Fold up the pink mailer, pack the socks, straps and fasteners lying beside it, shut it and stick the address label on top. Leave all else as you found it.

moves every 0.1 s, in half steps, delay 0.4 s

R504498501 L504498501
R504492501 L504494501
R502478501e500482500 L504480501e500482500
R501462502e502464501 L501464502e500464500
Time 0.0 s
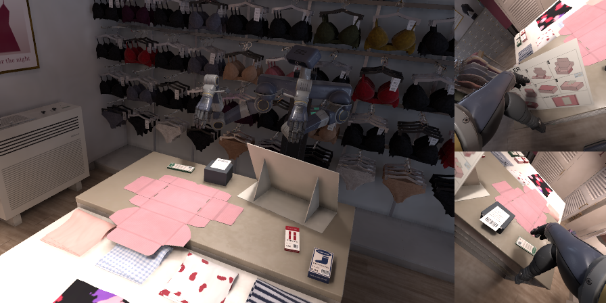C524 R482642659499600500475500403096t515488623i521606624m504606625r487607622l472604602e498658719 L585627594500600500526500597096t515512623i521394624m504394625r487393622l472396602e599643653

R503452503e500456500 L503452503e500454500
R503452503e498456499 L503452503e498454499
R504458501e500460500 L504458501e500458500
R502470501e504470501 L502472501e501470502
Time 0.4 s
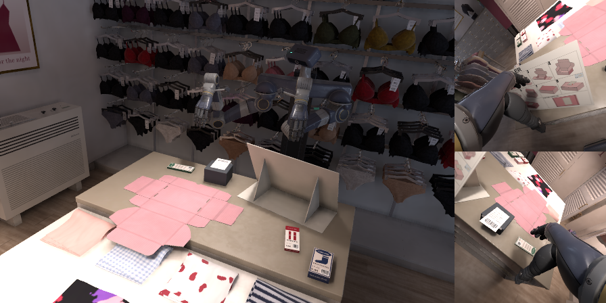C524 R481639659499600500475500403096t515488623i521606624m504606625r487607622l472604602e498656718 L585624594500600500526500597096t515512623i521394624m504394625r487393622l472396602e599641653

L502488501
hold
hold
hold
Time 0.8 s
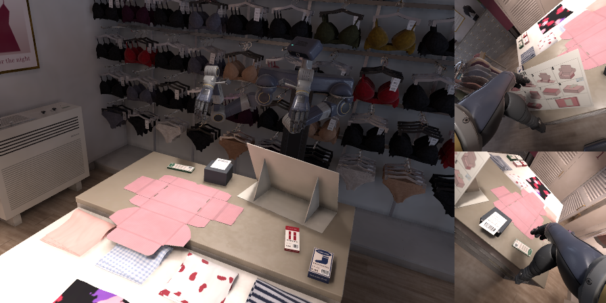C524 R482629659499600500475500403096t515488623i521606624m504606625r487607622l472604602e498646718 L586614594500600500526500597096t515512623i521394624m504394625r487393622l472396602e599631653

hold
hold
B501496500
B502490499
B503483499
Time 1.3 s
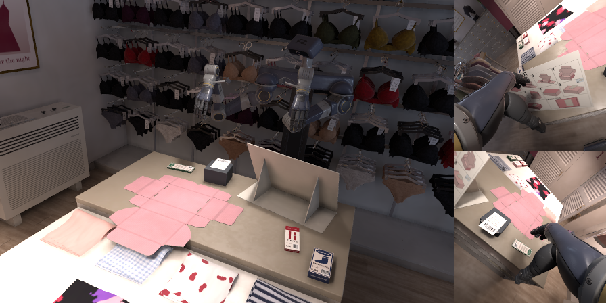C524 R481629659499600500475500403096t515488623i521606624m504606625r487607622l472604602e498644719 L585614594500600500526500597096t515512623i521394624m504394625r487393622l472396602e599630653

B505476498
B506469498
B507463498
L501498502 B508459498
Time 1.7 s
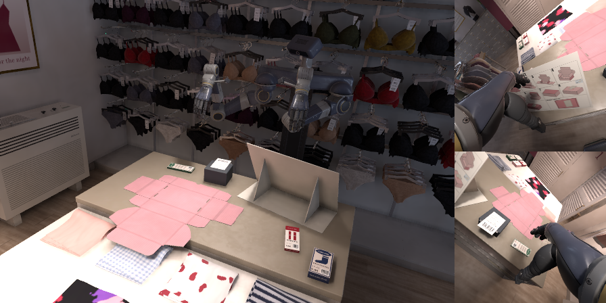C524 R479628659499600500475500403096t515488623i521606624m504606625r487607622l472604602e496644719 L583614594500600500526500597096t515512623i521394624m504394625r487393622l472396602e597630654

B509454497
B510450496
B511446496
B511444496
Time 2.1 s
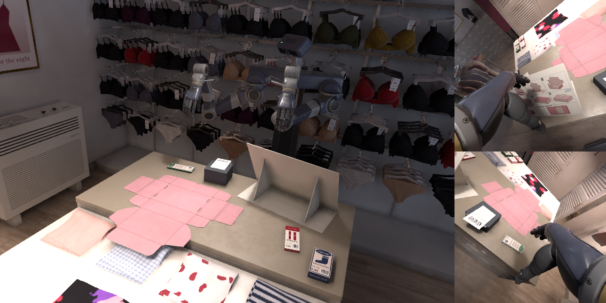C524 R464629661499600500474500403096t515488623i521606624m504606625r487607622l472604602e483644720 L567614596500600500527500596096t515512623i521394624m504394625r487393622l472396602e583630655

B511441496
B512440496
B512440496
B512440496
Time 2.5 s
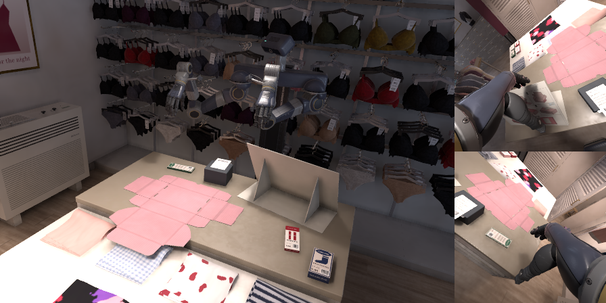C524 R440629664499600500473500404096t515488623i521606624m504606625r487607622l472604602e461644723 L543614597500600500528500596096t515512623i521394624m504394625r487393622l472396602e561629656

B512441497
B511443497
B510446496
B510450496
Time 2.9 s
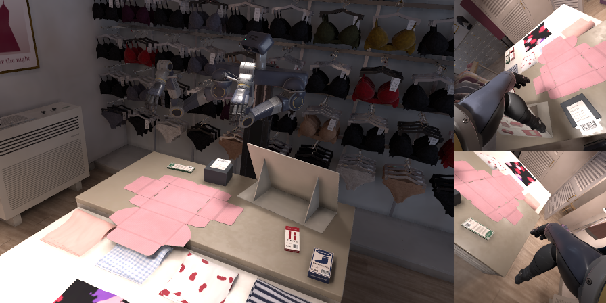C524 R413629668499600500472500404096t515488623i521606624m504606625r487607622l472604602e435644726 L514614600500600500529500596096t515512623i521394624m504394625r487393622l472396602e533629658

B509454497
B508458498
B507464498
B507470498
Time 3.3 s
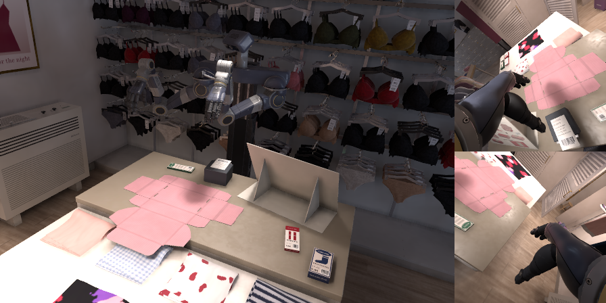C524 R387629672499600500471500404096t515488623i521606624m504606625r487607622l472604602e409644730 L488614603500600500530500595096t515512623i521394624m504394625r487393622l472396602e507629661

B505476498
B503482499
B502489499
hold
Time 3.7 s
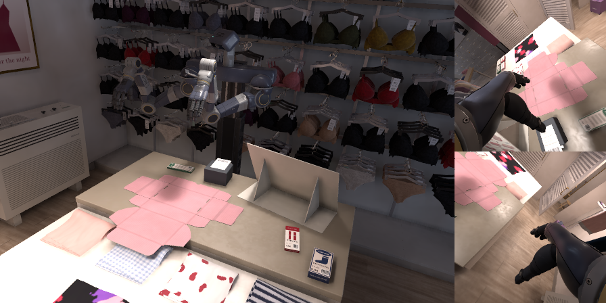C524 R369629675499600500470500405096t515488623i521606624m504606625r487607622l472604602e390644733 L469614605500600500531500595096t515512623i521394624m504394625r487393622l472396602e488629663

hold
hold
Lt505497501i500497499m500499500
Lt534476501i501487494m500492499r500497499
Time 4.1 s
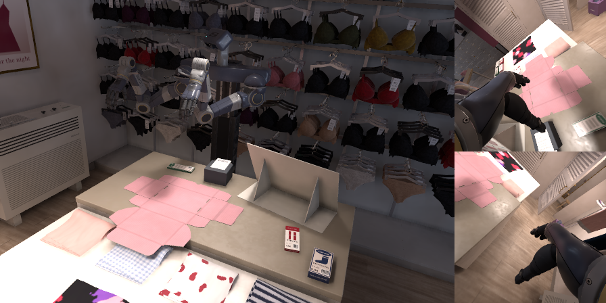C524 R362629676499600500470500405096t515488623i521606624m504606625r487607622l472604602e382644734 L462614606500600500531500595096t515512623i521394624m504394625r487393622l472396602e479629664

Lt557446489i503478488m500478495r499488496l498496497
Lt552421468i505469477m500465486r497476488l494493495
Lt513414454i504475480m500469484r496473484l491487489
Lt484436462m500481487l491485486
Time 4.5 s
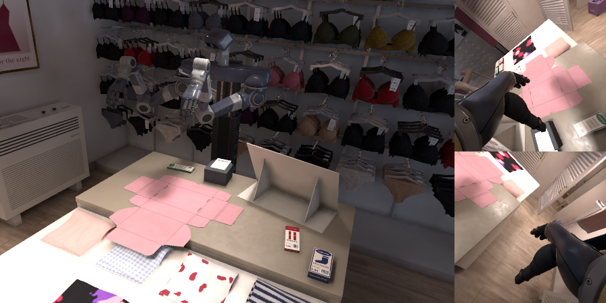C524 R363629676499600500470500405096t515488623i521606624m504606625r487607622l472604602e382644734 L463614605500600500531500595096t519510624i521392624m504393625r487393622l472396602e479629664

Lt478466479i501494494m500490491r498490492l494489489
Lt488488494i501500499m501496496r499496496l497495494
Lt496502505i502505505m501523515r500508506l498498498
Lt493511513i502516514m501580516r503554519l502521512
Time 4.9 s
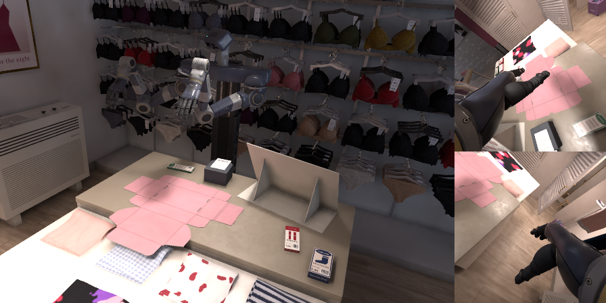C524 R362629676499600500470500405096t515488623i521606624m504606625r487607622l472604602e382644734 L463614606500600500531500595045t575418588i526361603m504355611r484366608l465388597e479629664

Lt485517516i502523517m501605476r506595493l510563507
Lt475517513i502519512m501576441r506586452l516578475
Lt477510506i501508505r503543440l512552453
Li500504502r501507463l507516459
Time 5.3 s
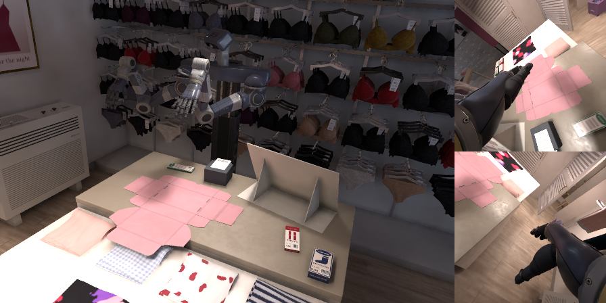C524 R362629676499600500470500405096t515488623i521606624m504606625r487607622l472604602e382644734 L463614606500600500531500595026t559399577i527361602m505355610r483362605l461382591e479629664

Lt494507495i499507503m500500493l502500482
Lr500500496l501499494
Lr500500498
L506500494498500499500t500502500
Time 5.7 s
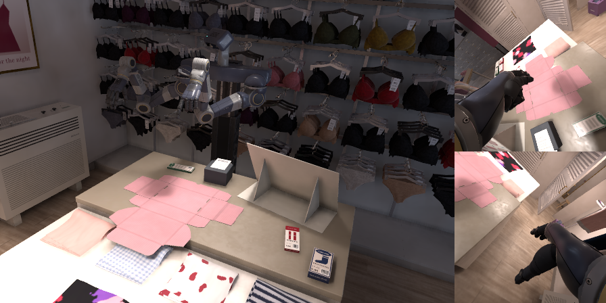C524 R362629676499600500470500405096t515488623i521606624m504606625r487607622l472604602e382644734 L463614606500600500531500595000t533413599i530382618m506460568r490463566l477464565e479629664

L508500481494502500500e513514479
L511504470490502499500e522520463
L516508461488504498500e534532452
L518514453486506498500e544536444
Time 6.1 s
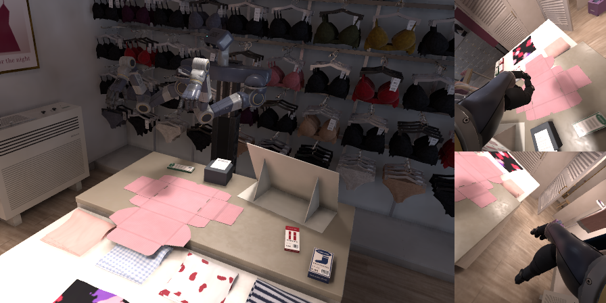C524 R362629676499600500470500405096t515488623i521606624m504606625r487607622l472604602e382644734 L463614605500600500531500595000t533421594i529390621m506460564r490463559l478462555e479629664

L522520448485508495500e554540439
L525530447485510493500e567546439
L528544450490512493500e579548438
L530556455494514492500e588550445
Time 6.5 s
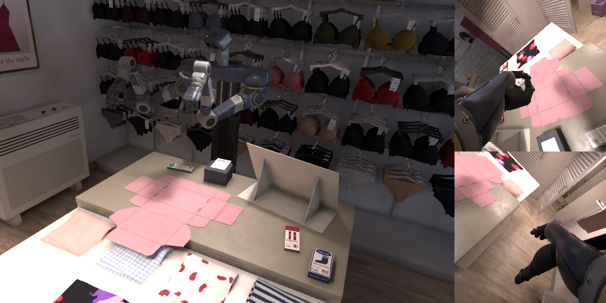C524 R362629676499600500470500405096t515488623i521606624m504606625r487607622l472604602e382644734 L465615598501600492533507594000t533422594i529390621m506460564r490463559l478462555e484634657

L533570462498516491500e593550455
L534580471504518493500e594548466
L535586481510518495500e593544476
L535588494514516496500e590540487
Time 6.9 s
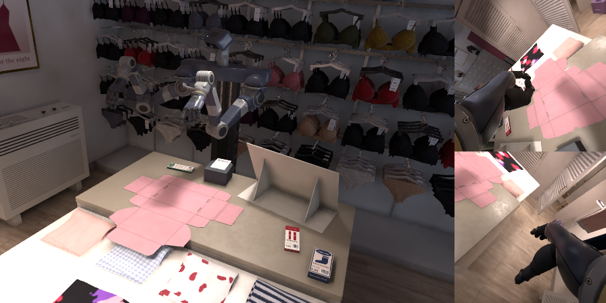C524 R362629676499600500470500405096t515488623i521606624m504606625r487607622l472604602e382644734 L470623586507598483541513590000t533422594i529390621m506460564r490463559l478462555e498643643

L534586504518514497500e583534496
L530578511517514499500e570530503
L524566516516510501500e556524507
L520550517514508502500e544518507
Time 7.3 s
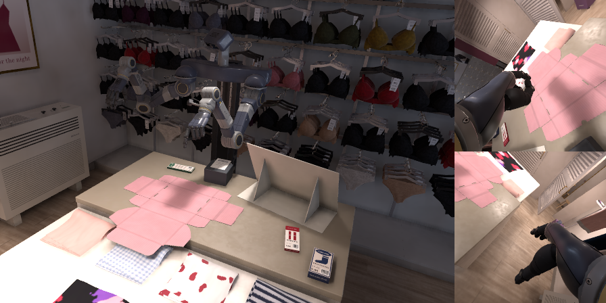C524 R362629676499600500470500405096t515488623i521606624m504606625r487607622l472604602e382644734 L477641580510598486553506584000t533422594i529390621m506460564r490463559l478462555e519654636

L515534513511506503500e530512505
L510520509e516506503
L505506504502500501500
hold
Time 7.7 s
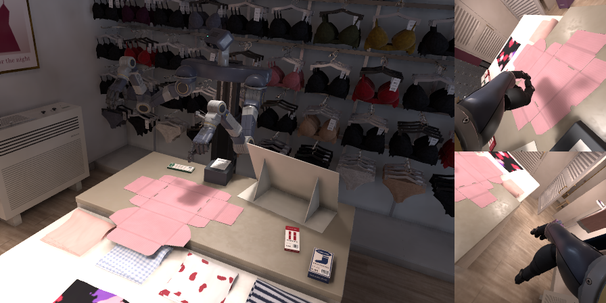C524 R362629676499600500470500405096t515488623i521606624m504606625r487607622l472604602e382644734 L483658583511599497561496579000t533422594i529390621m506460564r490463559l478462555e535661636

hold
hold
hold
hold
L504498501
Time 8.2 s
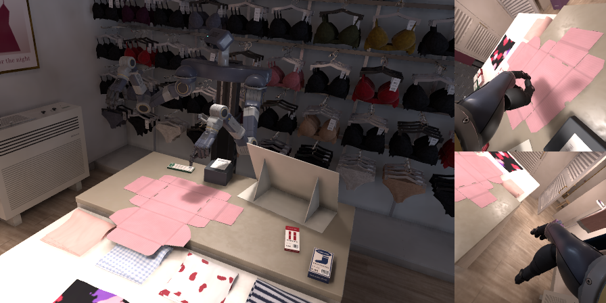C524 R362629676499600500470500405096t515488623i521606624m504606625r487607622l472604602e382644734 L484661584509600501562493578000t533422594i529390621m506460564r490463559l478462555e539662637

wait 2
L503498503
Rt507504501i500503499m500501500
Rt537526501i501509496m500509499r500504499
Rt557557487i503525486m500522495r499513495l497504497
Rt549581466i505530479m500538483r497528485l494509493
Rt509586453i504527478m500535479r496530480l490516486
Rt485560464l491516485
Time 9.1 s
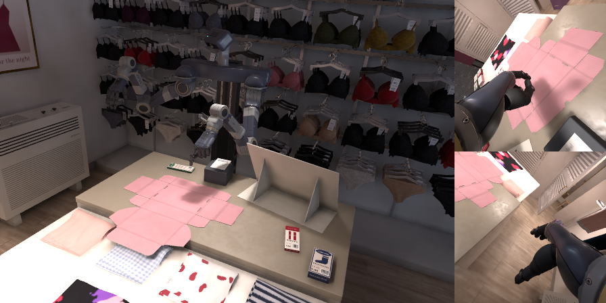C524 R362629676499600500470500405096t517489623i521606624m504606625r487607622l472604602e382644734 L484661584509600501562493578000t533422594i529390621m506460564r490463559l478462555e539662637

Rt481531480i501505495r498509492l495507492
Rt489511493i501502497m501500500l498502497
Rt495498505i502494505m501474518r500488510l499499501
Rt492488514i502484512m501417517r503439521l502475513
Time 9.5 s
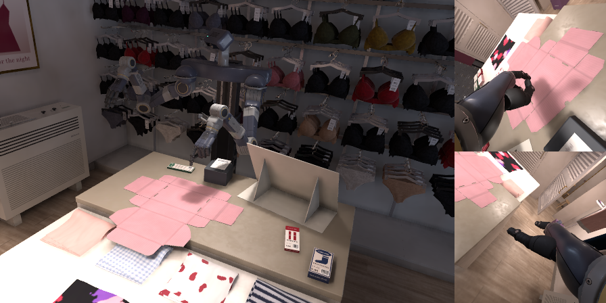C524 R362629676499600500470500405053t578571594i525635607m504645610r485634608l466612597e382644734 L484661584509600501562493578000t533422594i529390621m506460564r490463559l478462555e539662637

Rt484481517i503482513m501395475r506402492l511434505
Rt478480515i502481510m501425444r506416449l516423471
Rt482490506i501489504m501472451r503460440l511452450
Rt490497499i500494501l507486463
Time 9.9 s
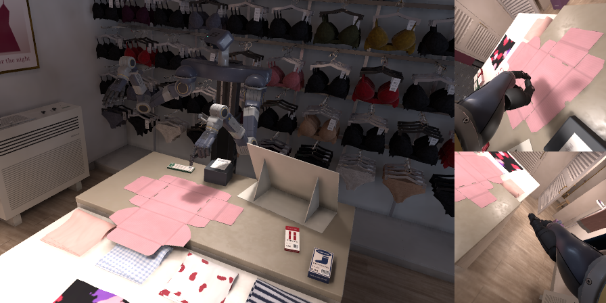C524 R362629676499600500470500405024t558602576i527636605m504645610r483640603l462617592e382644734 L484661584509600501562493578000t533422594i529390621m506460564r490463559l478462555e539662637

Rt497498499i500497500m500500493
Rt500497501i500501499m500501494l501501495
R514508494499500502500t500497501l501500498e504504507 L504502501
R531526480499500504500l500500498e512510522 L504508499
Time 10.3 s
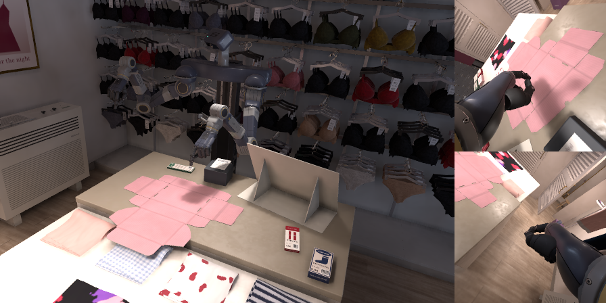C524 R362629676499600500470500405000t536581595i529610622m506540573r490537569l476536570e382644734 L484661584509600501562493578000t533422594i529390621m506460564r490463559l478462555e539662637

R548542466500500508500l500501499e517514532 L506514500
R560550453499498510500l500501499e518514531 L506518502
R569558446497498510500e519526508 L506522502
R572564440497498510500e522542484 L506522500
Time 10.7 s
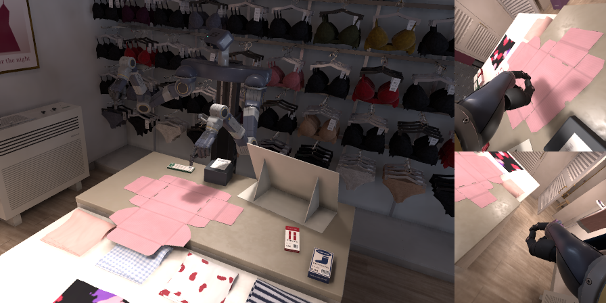C524 R363630675498600500469500405000t533579595i529609621m506540564r490538559l478537556e382645735 L484661584509600501562493578000t533422594i529390621m506460564r490463559l478462555e539663637

R575566439498498512500e524546470 L504526499
R577562440498498512500e523542465 L504530499
R578560442497500511500e524540463 L504530499
R580562445497500511500e526538464 L506530502
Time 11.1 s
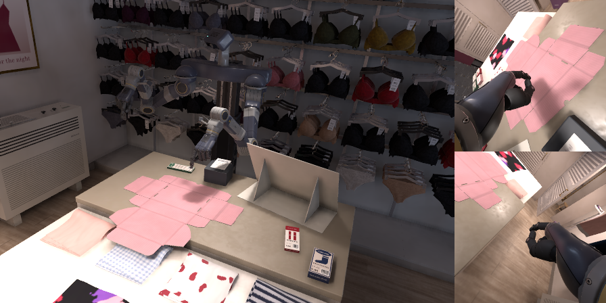C524 R375641666492600500470497405000t533578594i529610621m506540564r490538559l478537555e386649740 L485665584509600501562493578000t533422594i529390621m506460564r490463559l478462555e540665639

R579564447498498512500 L506528502
R576564448498498512500 L504528501
R575564445497498511500e537538455 L504526501
R575566439497498511500e536534450 L504524501
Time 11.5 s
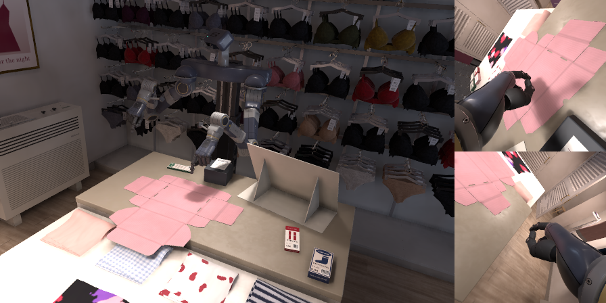C524 R389653654484599499472494404000t533578594i529610621m506540564r490538559l478537555e391658733 L485671584509600501562493578000t533422594i529390621m506460564r490463559l478462555e542668643

R572564440498498512500 L504520499
R570560448498498512500 L504518499
R561550458497500510500 L504514499
R548540466498500508500 L504512501
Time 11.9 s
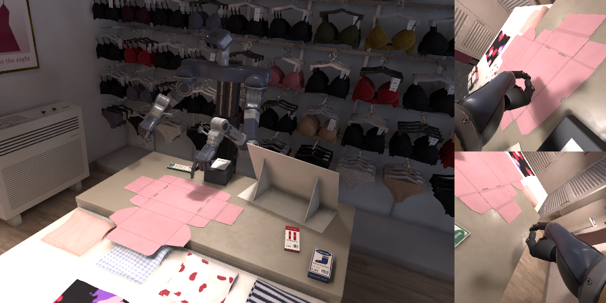C524 R407669640475597497473490404000t533578594i529610621m506540564r490538559l478537555e398666724 L486678584510600501562493578000t533422594i529390621m506460564r490463559l478462555e543670646

R532526478 L501508502
hold
R502500501
hold
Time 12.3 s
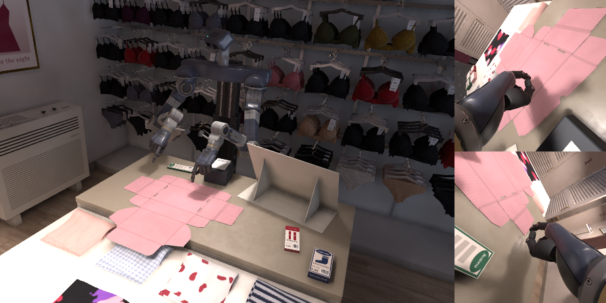C524 R422683628467594496475487404000t533578594i529610621m506540564r490538559l478537555e404670713 L487682583509600501562493578000t533422594i529390621m506460564r490463559l478462555e544672648

hold
hold
hold
R499498502
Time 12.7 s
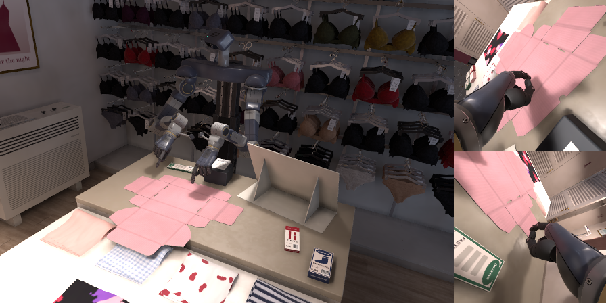C524 R426686625465594495476486404000t533578594i529610621m506540564r490538559l478537555e406671710 L487684583509600501562493578000t533422594i529390621m506460564r490463559l478462555e544672649

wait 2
R501500502 L502502501
R504512501 L502520501
R509526498 L502538501
R510532495498500501500e505502506 L500546500
R508528494 L500546500
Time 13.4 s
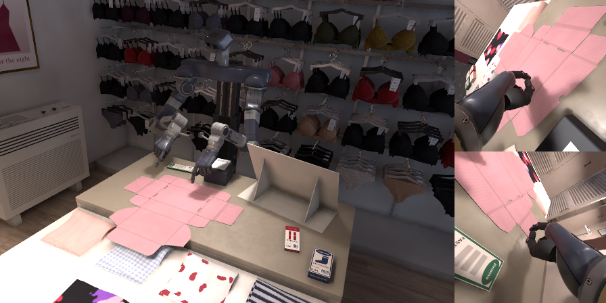C524 R426686625466594495476486404000t533578594i529610621m506540564r490538559l478537555e406671711 L487683583509600501562493578000t533422594i529390621m506460564r490463559l478462555e544672649

R505516497 L499538502
L499530504
L501524504500500500500
L501520504
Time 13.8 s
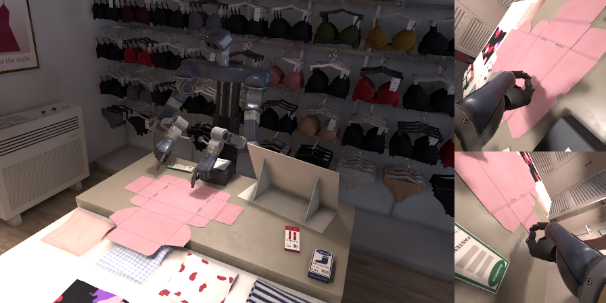C524 R427691624465594495476486404000t533578594i529610621m506540564r490538559l478537555e407672712 L487690583509600501562493578000t533422594i529390621m506460564r490463559l478462555e545674652

L501520504
L501518502i501502501
hold
hold
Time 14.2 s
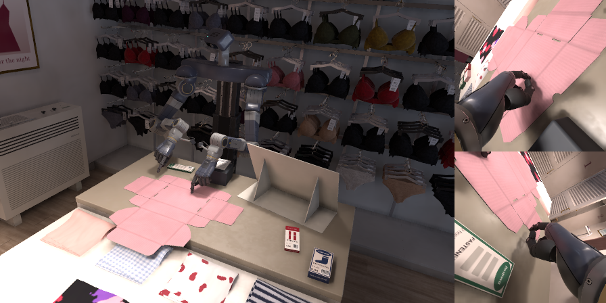C524 R428693624465594494476485404000t533578594i529610621m506540564r490538559l478537555e407672712 L486697583509600501562494578000t533422594i528389621m506460564r490463559l478462555e545676655

Li501502501
hold
R502510499
R505530497
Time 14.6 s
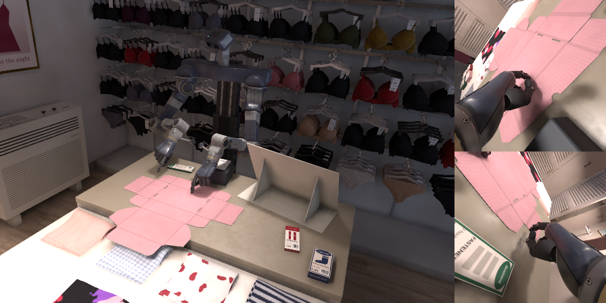C524 R428693624465594494476485404000t533578594i529610621m506540564r490538559l478537555e407672712 L486697583507600499562497578000t533422594i528389621m506460564r490463559l478462555e546676657

R507538498 Li501502501
R507532498
R509520497
R509508497
